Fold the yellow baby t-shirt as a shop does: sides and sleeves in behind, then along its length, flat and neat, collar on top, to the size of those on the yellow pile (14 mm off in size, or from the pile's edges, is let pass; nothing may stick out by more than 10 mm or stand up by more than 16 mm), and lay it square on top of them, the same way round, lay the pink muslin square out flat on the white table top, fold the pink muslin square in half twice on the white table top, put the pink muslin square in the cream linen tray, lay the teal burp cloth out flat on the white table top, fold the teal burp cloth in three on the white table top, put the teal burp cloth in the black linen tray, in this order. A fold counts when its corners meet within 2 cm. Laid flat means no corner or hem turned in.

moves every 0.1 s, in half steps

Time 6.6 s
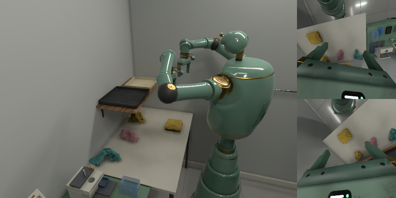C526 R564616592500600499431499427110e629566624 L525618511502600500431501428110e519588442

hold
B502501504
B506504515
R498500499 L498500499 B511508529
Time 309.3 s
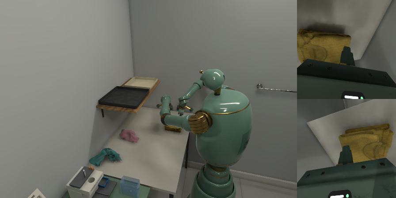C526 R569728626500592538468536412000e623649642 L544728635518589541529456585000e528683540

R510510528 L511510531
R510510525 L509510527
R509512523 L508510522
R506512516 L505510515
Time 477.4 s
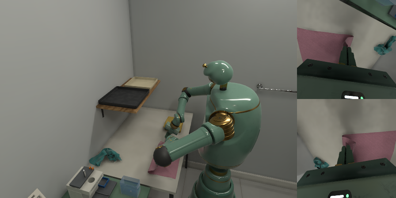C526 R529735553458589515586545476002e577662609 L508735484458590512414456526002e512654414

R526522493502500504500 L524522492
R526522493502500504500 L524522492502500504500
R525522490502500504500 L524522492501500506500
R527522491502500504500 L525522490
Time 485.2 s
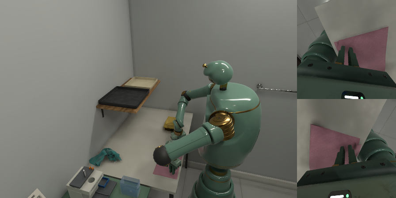C526 R551750542503600502598497521012e575667604 L532750477501600497434503575012e512657419

R500522500 L500518500
R500516500 L500514500
R500508500
R500502500
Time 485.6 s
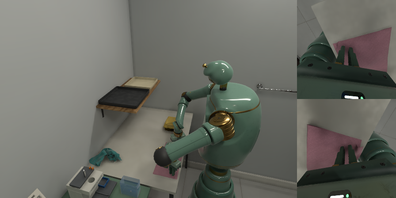C526 R551753542502600502598497521012e576669603 L532752477501600497434503575012e512659419

hold
hold
R502500501 L502504497500502500500
R503502502 L503506495
R503504502 L504506493
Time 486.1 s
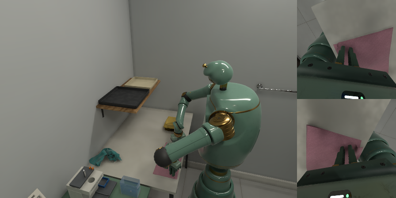C526 R551753542502600502598497521012e576670603 L533753476501600497434503575012e512660419

R503504502 L503506492
R503502502499500502500
hold
hold
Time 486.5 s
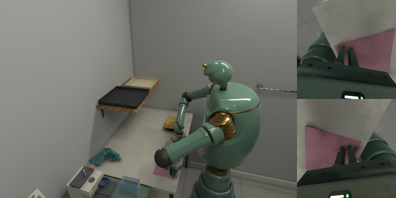C526 R551754543502600501598498521012e577670604 L533754476501600497434503575012e513660418

hold
R501500498
R501502498 L502502501
R500504500
R500504500 L500504500
R502504501500500500505 L501504498500500500504
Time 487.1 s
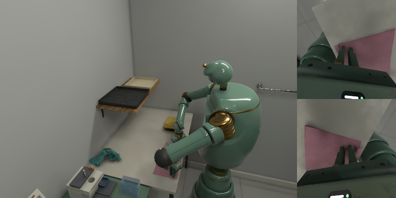C526 R551754543502600501598498521012e577670603 L533754476501600497434503575012e513660418

R504504500
R506502502500500500506 L502502497500500500504
R508502503 L503502495
R508504503501500498505 L505504496500500500503
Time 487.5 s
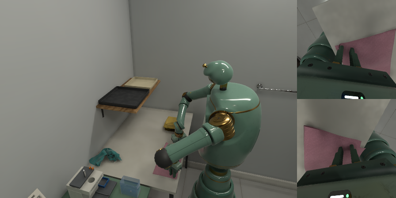C526 R552754543501600501598498521022e577670604 L533754475501600497434503575019e513660418

R508504503 L505502496
R508502503500500500505 L503502495500500500504
R509502501 L503504495
R507504500500500500505 L503504495498500499504
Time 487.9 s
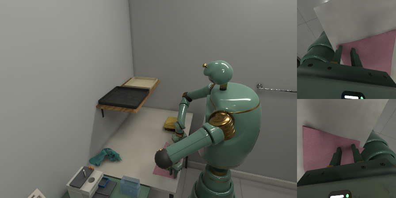C526 R553754543501600501598499521032e578670604 L534754475500600498434502575026e513661417

R508504503 L504502493498500499500
R508502503501500498506 L504502493500500500504
R508502503 L504504493
R506502502 L503504495498500499497
